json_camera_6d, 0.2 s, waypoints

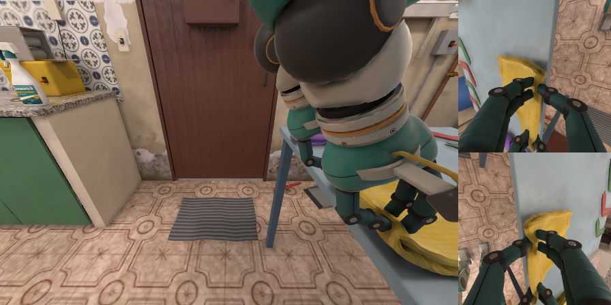R 207 20 316, 58 72 39, 81 -51 -28, 2, tips 0 -11 146, 12 8 148, -12 9 148. L 204 81 206, 58 72 39, -82 50 28, 2, tips 0 12 146, 12 -7 148, -12 -7 148. Base. Head 0 29. Camera 249, 0 -88 -48
{"right": {"position": [0.207, 0.020, 0.316], "rotation": [0.002, -0.479, 0.878, 0.815, -0.508, -0.279], "gripper": 0.002, "thumb": [0.000, -0.011, 0.146], "index": [0.012, 0.008, 0.148], "middle": [-0.012, 0.009, 0.148]}, "left": {"position": [0.204, 0.081, 0.206], "rotation": [-0.005, 0.481, -0.876, -0.817, 0.504, 0.282], "gripper": 0.002, "thumb": [0.000, 0.012, 0.146], "index": [0.012, -0.007, 0.148], "middle": [-0.012, -0.007, 0.148]}, "base": [0.000, 0.000, 0.000], "head": [-0.001, 0.499]}

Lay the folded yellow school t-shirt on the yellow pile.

{"right": {"position": [0.207, -0.019, 0.295], "rotation": [0.007, -0.474, 0.880, 0.897, -0.387, -0.216], "gripper": 0.001, "thumb": [0.000, 0.005, 0.138], "index": [0.012, -0.006, 0.141], "middle": [-0.012, -0.004, 0.142]}, "left": {"position": [0.204, 0.042, 0.184], "rotation": [-0.008, 0.482, -0.876, -0.896, 0.386, 0.221], "gripper": 0.000, "thumb": [0.000, -0.004, 0.139], "index": [0.012, 0.008, 0.141], "middle": [-0.012, 0.007, 0.141]}, "base": [0.000, 0.000, 0.000], "head": [-0.001, 0.500]}
